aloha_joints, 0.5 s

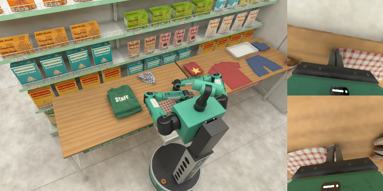R joints 69 42 -95 104 75 -75 -116, 515 -177 817, -6 5 -100, -1 -100 -5, 7. L joints 68 -8 -101 90 64 -86 102, 396 -175 815, 7 5 -100, -1 100 5, 3. Torso joints 672. Base. Camera -431 708 2359, 56 -30 -77, -43 -90 4
[1.184, -0.132, -1.770, 1.577, 1.118, -1.504, 1.786, 0.02, 1.207, 0.735, -1.650, 1.822, 1.302, -1.310, -2.017, 0.06, 0.672, 0.000, 0.000, 0.000]

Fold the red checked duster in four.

[1.183, -0.129, -1.772, 1.579, 1.117, -1.503, 1.785, 0.04, 1.204, 0.732, -1.651, 1.818, 1.302, -1.309, -2.016, 0.04, 0.672, 0.000, 0.000, 0.000]
